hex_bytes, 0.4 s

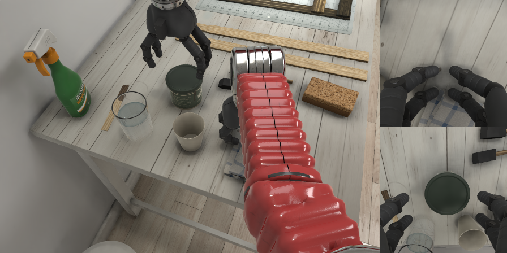R -61 438 471, 0 100 0, 93 0 -37, 97, tips 18 -57 147, 18 56 147, -18 57 147, -18 -57 147. L 74 542 347, 0 99 17, 100 0 -3, 14, tips 19 15 147, 18 -15 147, -18 -15 146, -18 14 146. Camera 561, -6 82 56, 100 8 0

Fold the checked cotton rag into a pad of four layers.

8008008008008008003A28008008008008008008008008008008008007FC7EB809800800800FFF80072C79C8009277708009207768006DB777
